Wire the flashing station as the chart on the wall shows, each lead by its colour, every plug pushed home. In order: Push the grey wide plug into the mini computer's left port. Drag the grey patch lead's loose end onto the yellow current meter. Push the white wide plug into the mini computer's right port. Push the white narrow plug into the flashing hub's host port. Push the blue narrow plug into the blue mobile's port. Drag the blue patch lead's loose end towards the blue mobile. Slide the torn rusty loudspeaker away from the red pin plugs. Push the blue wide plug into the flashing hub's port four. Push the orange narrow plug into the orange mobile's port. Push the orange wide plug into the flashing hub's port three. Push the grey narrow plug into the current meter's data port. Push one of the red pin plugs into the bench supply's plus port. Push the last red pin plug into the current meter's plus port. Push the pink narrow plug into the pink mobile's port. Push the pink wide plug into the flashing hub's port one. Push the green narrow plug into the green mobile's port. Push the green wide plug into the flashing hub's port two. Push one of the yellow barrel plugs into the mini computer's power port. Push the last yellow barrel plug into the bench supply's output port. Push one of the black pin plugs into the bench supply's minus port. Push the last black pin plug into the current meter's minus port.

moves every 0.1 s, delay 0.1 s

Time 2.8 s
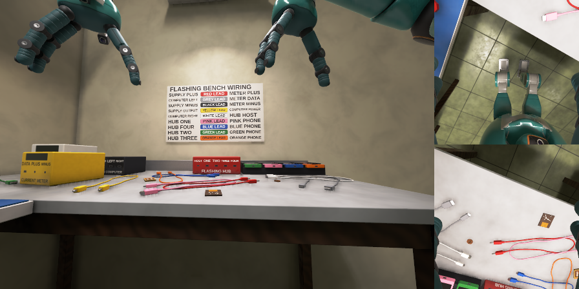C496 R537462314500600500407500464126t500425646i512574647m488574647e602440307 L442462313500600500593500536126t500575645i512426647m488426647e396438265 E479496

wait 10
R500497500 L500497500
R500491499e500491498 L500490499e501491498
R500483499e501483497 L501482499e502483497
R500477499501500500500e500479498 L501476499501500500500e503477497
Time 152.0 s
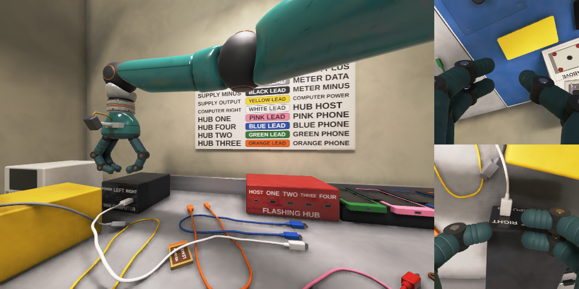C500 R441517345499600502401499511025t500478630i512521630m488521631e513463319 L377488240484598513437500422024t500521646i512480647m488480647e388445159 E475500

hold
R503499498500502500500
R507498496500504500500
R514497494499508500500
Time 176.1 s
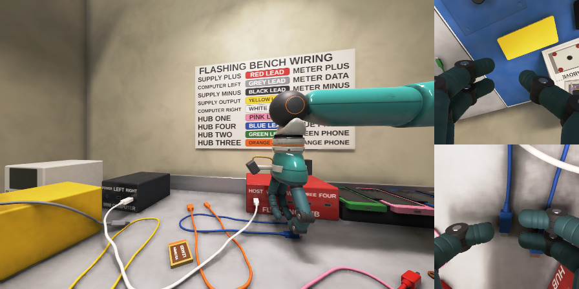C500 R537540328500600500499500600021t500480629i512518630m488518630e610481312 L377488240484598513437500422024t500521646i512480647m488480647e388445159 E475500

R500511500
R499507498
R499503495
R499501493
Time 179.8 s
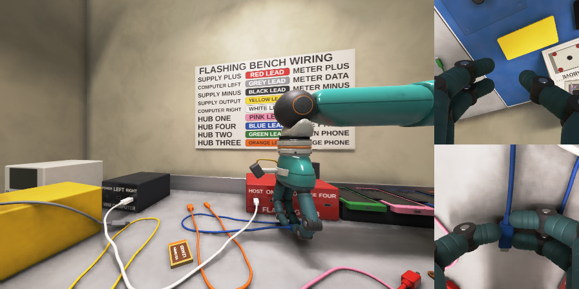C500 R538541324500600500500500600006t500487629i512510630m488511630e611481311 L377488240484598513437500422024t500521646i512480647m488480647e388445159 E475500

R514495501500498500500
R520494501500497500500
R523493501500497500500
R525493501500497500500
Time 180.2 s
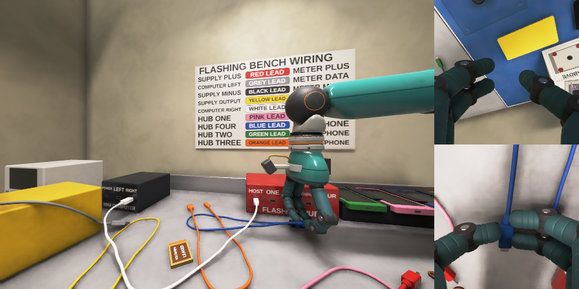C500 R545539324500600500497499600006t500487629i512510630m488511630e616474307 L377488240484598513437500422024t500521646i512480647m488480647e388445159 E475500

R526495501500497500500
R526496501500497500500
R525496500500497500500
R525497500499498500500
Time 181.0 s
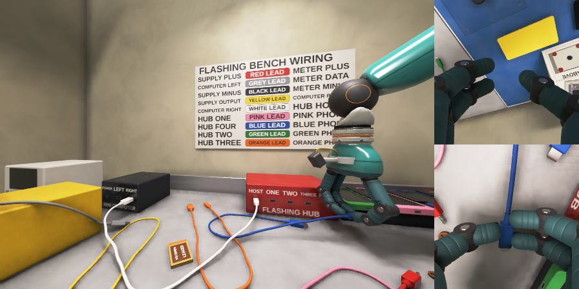C500 R568535324500600500489500599006t500487629i512510630m488511630e619439287 L377488240484598513437500422024t500521646i512480647m488480647e388445159 E475500

R526498500500498500500
R523498501500498500500
R517498500
R511498499
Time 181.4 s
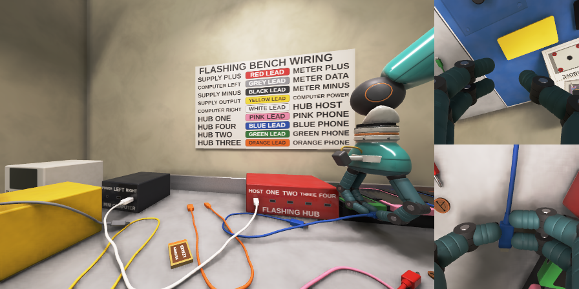C500 R578535324499600500486500599006t500487629i512510630m488511630e617430280 L377488240484598513437500422024t500521646i512480647m488480647e388445159 E475500

R505499499
R502500500500499499500
hold
R500500500500500500500
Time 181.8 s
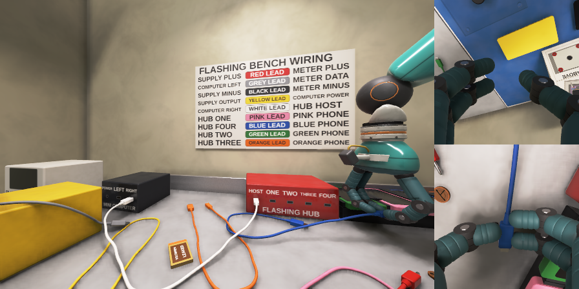C500 R580534324500600500485500599006t500487629i512510630m488511630e616429278 L377488240484598513437500422024t500521646i512480647m488480647e388445159 E475500

hold
B500498496
B499493484
B498485466
B497478451
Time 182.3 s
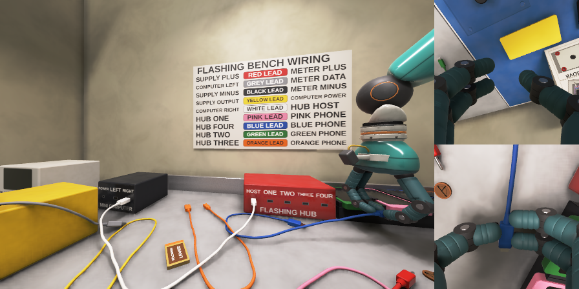C500 R582534323500600500486500599006t500487629i512510630m488511630e618429278 L378488241484598513437500423024t500521646i512480647m488480647e388445160 E475500

B496474442
B496473440
B497475445
B498481456
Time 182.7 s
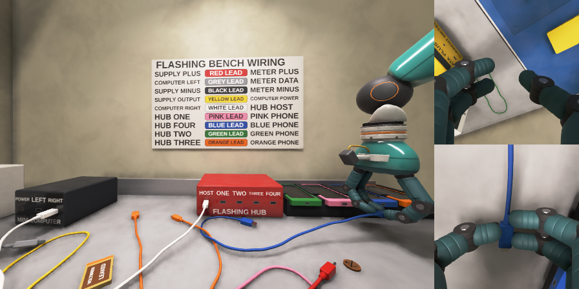C499 R583533319500600500487500599006t500487629i512510630m488511630e618427272 L378486239484598513436500423024t500521646i512480647m488480647e387443158 E475500

B498488472
hold
hold
hold
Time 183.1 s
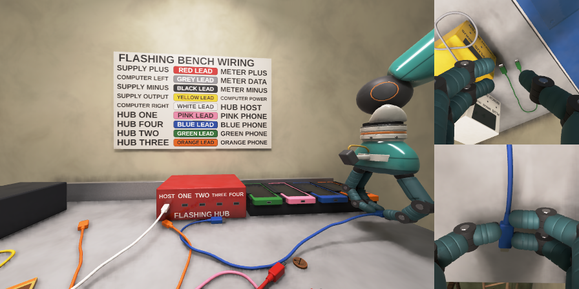C500 R579536320499600500485500599006t500487629i512510630m488511630e614430274 L375489235483598513438499422024t500521646i512480647m488480647e386446154 E475500

hold
hold
hold
hold
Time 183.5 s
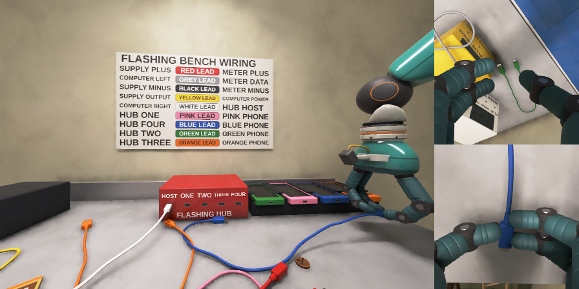C500 R579536320500600500485500599006t500487629i512510630m488511630e615430274 L376489235484598513438500422024t500521646i512480647m488480647e387446154 E475500

R500500501500497500500
R500500502500493500500
R500500503500488500500
R501499505500485500500
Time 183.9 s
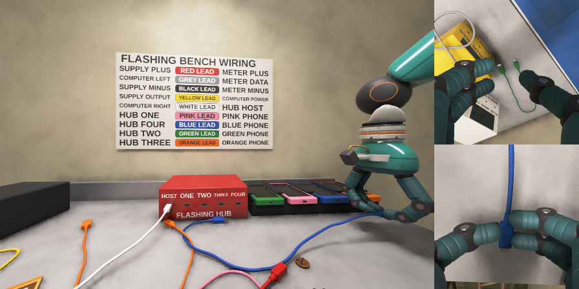C500 R579536320500600500480500598006t500487629i512510630m488511630e615431274 L375489235484598513438500422024t500521646i512480647m488480647e387446154 E475500

R502499505500483500500
R501499505500482500500
R501499505500482500500
R501499506500482500500
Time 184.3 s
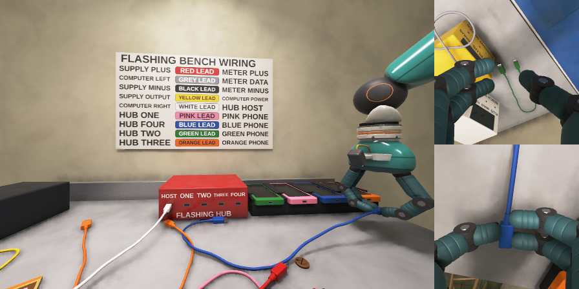C500 R579535322500600500456500590006t500487629i512510630m488511630e616432275 L375489235484598513438500422024t500521646i512480647m488480647e387446154 E475500

R501499505500483500500
R501499505500482500500
R501499504500482500500
R502499504500482500500
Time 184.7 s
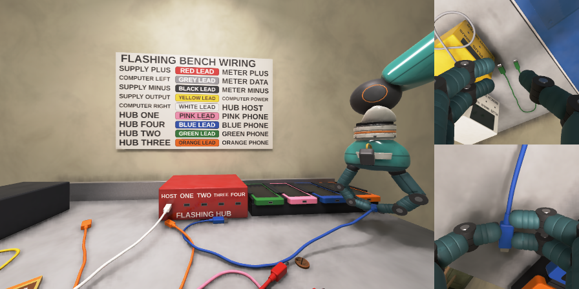C500 R580535324500600500434500575006t500487629i512510630m488511630e617434276 L375489235484598513438500422024t500521646i512480647m488480647e387446154 E475500

R501500505500483500500
R499500504500482500500
R499500503500482500500
R499501503499482500500
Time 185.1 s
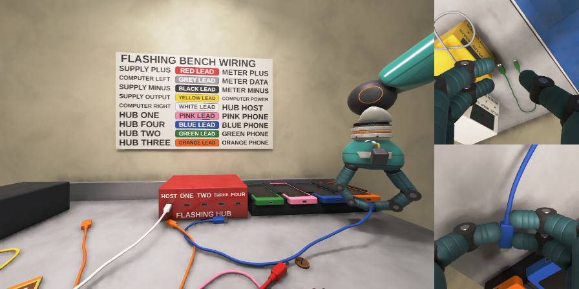C500 R580535326500600500416500554006t500487629i512510630m488511630e618436277 L375489235484598513438500422024t500521646i512480647m488480647e387446154 E475500

R499501502499483501500
R499501502499483501500
R500501502500482501500
R500501502500482501500
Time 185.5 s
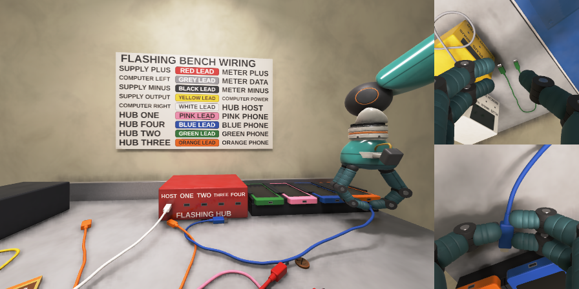C500 R579535327499600498404499527006t500487629i512510630m488511630e619438278 L375489235484598513438500422024t500521646i512480647m488480647e387446154 E475500

R499501502499482500500
R498501503499482500500
R499502503500482501500
R501502503500483501500
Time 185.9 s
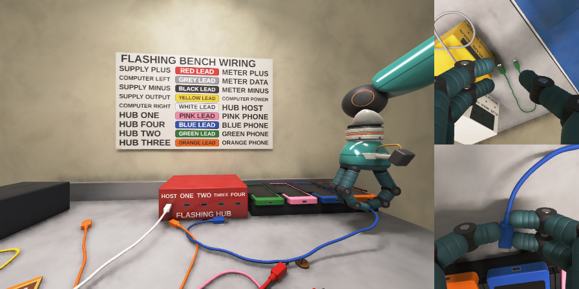C500 R579536328499600497400499502006t500487629i512510630m488511630e619439279 L375489235484598513438500422024t500521646i512480647m488480647e387446154 E475500

R500503506499486500500
R499504509499490500500
R499505512500495500500
R499505513500498500500
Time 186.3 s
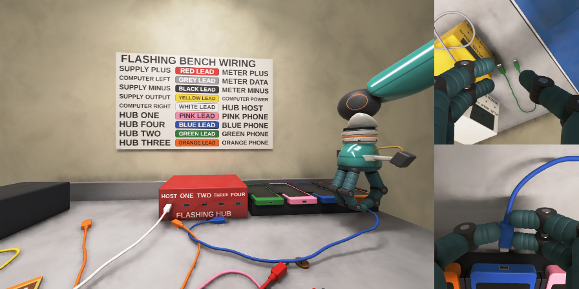C500 R579537331499600496402498481006t500487629i512510630m488511630e620442281 L375489235484598513438500422024t500521646i512480647m488480647e387446154 E475500

R499503510
R500501507
hold
R500499501
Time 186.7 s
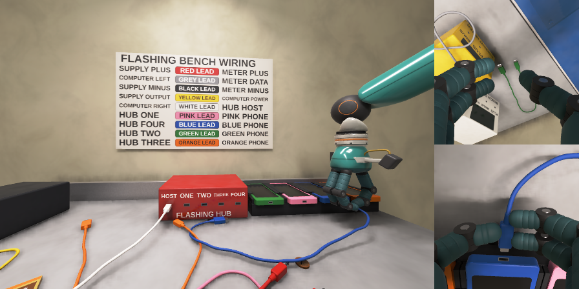C500 R579538335499600496402498479006t500487629i512510630m488511630e620446285 L375489235484598513438500422024t500521646i512480647m488480647e387446154 E475500

hold
hold
E497500
E481500
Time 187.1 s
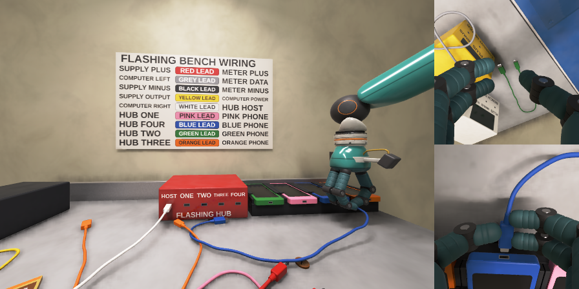C500 R579538336499600496402498479006t500487629i512510630m488511630e620447285 L375489235484598513438500422024t500521646i512480647m488480647e387446154 E475500

E455500
E431500
E426500
E443500
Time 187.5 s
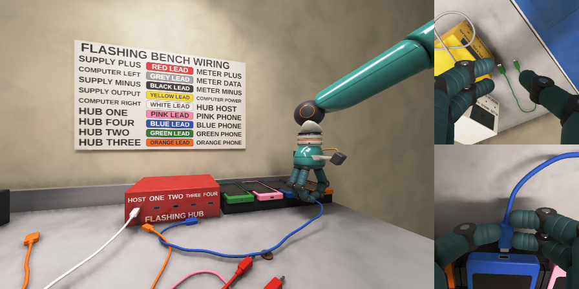C500 R560537349499600496407498464006t500487629i512510630m488511630e609446306 L376488216482598510451500413024t500521646i512480647m488480647e401445138 E464500

hold
hold
hold
hold
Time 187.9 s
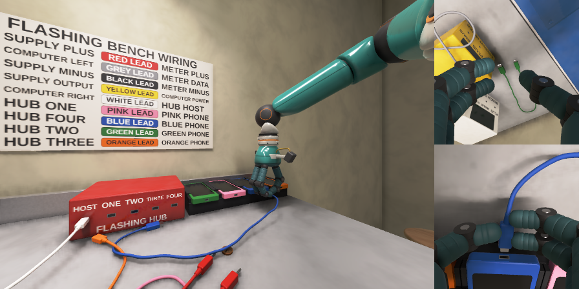C500 R538538356500600496415498447006t500487629i512510630m488511630e594446322 L382488192480598506468500405024t500521646i512480647m488480647e420445119 E455500

hold
hold
R499501502500499502500
R498501504499497503500
R498500505
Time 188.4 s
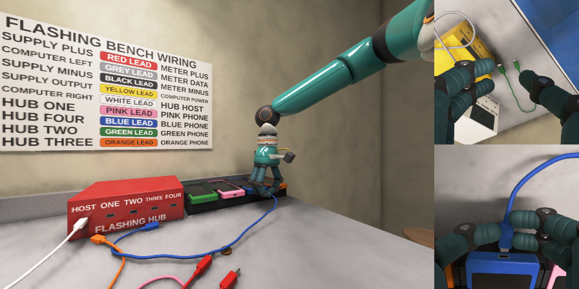C500 R537538357498600495416496446006t500487629i512510630m488511630e594446323 L382488191480598506469500405024t500521646i512480647m488480647e421445119 E455500

R498500504
hold
hold
hold
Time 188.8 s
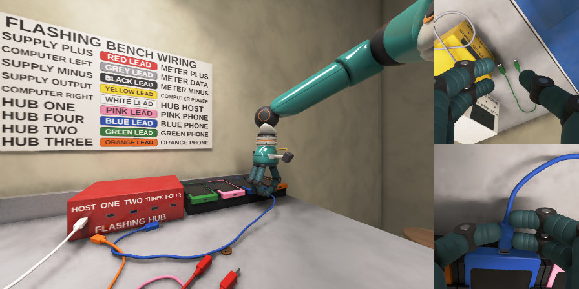C500 R536538358498600495417495445006t500487629i512510630m488511630e594447323 L382488191480598506469500405024t500521646i512480647m488480647e421445119 E455500

R499500501
R499500502
R499499503
R498499503
R498500504
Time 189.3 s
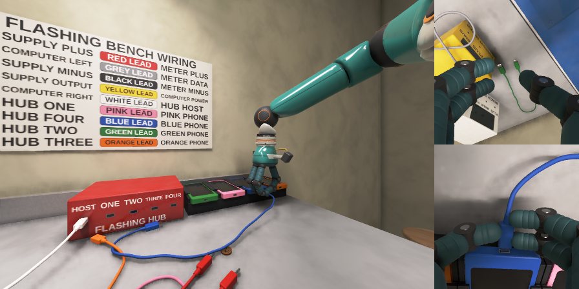C500 R536538358498600495417495445006t500487629i512510630m488511631e594448324 L382488191480598506469500405024t500521646i512480647m488480647e421445119 E455500

R498501504
R498501505
R498501506
hold
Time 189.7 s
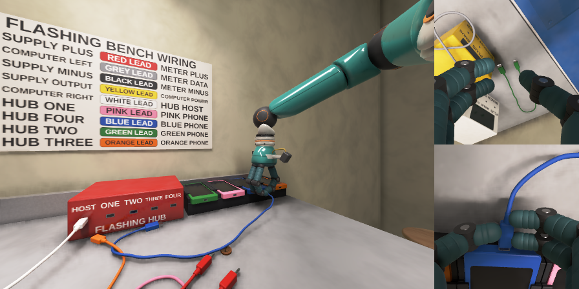C500 R536538359498600494417495445006t500487629i512510630m488511631e593449325 L382488191480598506469500405024t500521646i512480647m488480647e420446119 E455500

hold
hold
hold
R498500504
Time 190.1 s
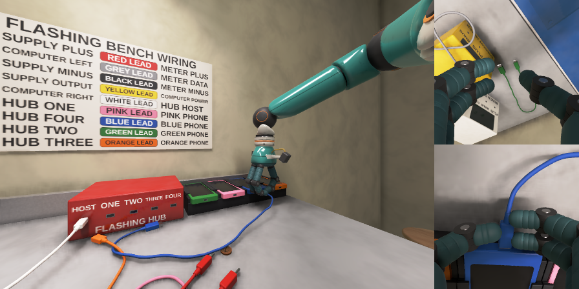C500 R536538360498600495417495444006t500487629i512510630m488511631e593449325 L382488191480598506469500405024t500521646i512480647m488480647e420446119 E455500

hold
R498500504
R498500504
hold
hold
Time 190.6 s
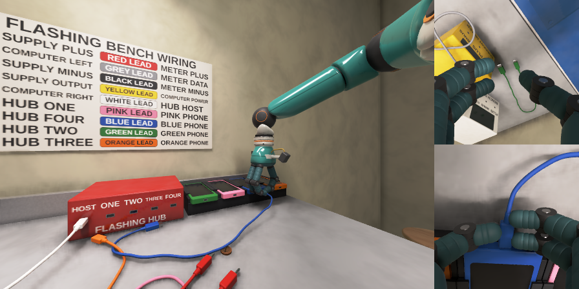C500 R535538360498600494417495445006t500487629i512510630m488511631e593449325 L382488191480598506469500405024t500521646i512480647m488480647e420446119 E455500

R498500505
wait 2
R498500503
R499499501
R500499500
R501500498
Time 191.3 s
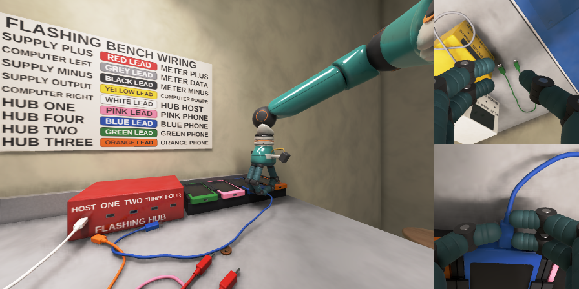C500 R535538360498600495417495445006t500487629i512510630m488511631e593449325 L382488191480598506469500405024t500521646i512480647m488480647e420446119 E455500

hold
R501500499
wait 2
R501500499
hold
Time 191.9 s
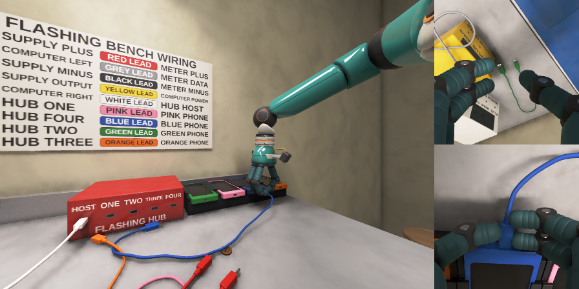C500 R536538359498600495417495445006t500487629i512510630m488511631e593448324 L382488191480598506469500405024t500521646i512480647m488480647e421445119 E455500

R501500499
hold
hold
R499500501
R499500503
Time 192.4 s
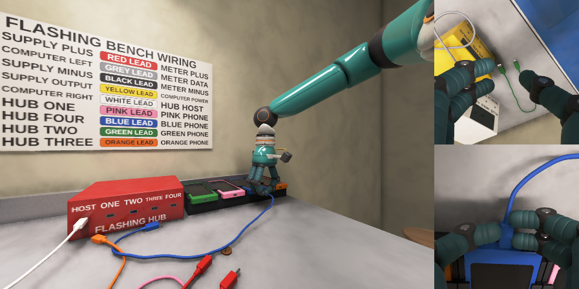C500 R536538359498600495417495445006t500487629i512510630m488511631e593448324 L382488191480598506469500405024t500521646i512480647m488480647e421445119 E455500

R499500503
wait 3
Rt500504498i500498499m500497498
Rt500497500i500505500m500504499
Rt500493501i500509501m500508500
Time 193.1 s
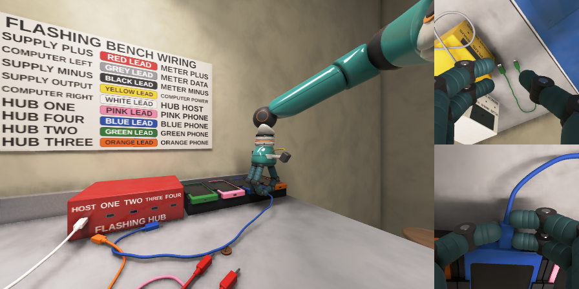C500 R536538360498600495417495445007t500487629i512510630m488511631e593449325 L382488191480598506469500405024t500521646i512480647m488480647e421445119 E455500

Rt500492501i500510500m500509500
hold
Rt500497500i500503500m500503500
hold
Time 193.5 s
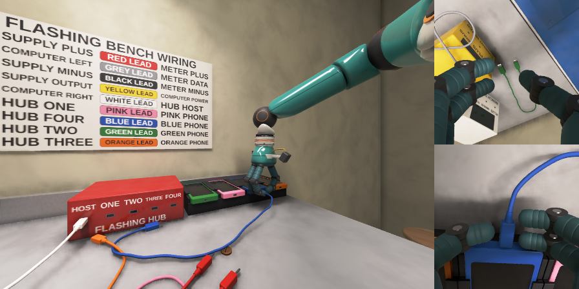C500 R536538360498600495417495445023t500479630i512520630m488520631e593449325 L382488191480598506469500405024t500521646i512480647m488480647e421445119 E455500

hold
hold
R500500499
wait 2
R501500500
hold
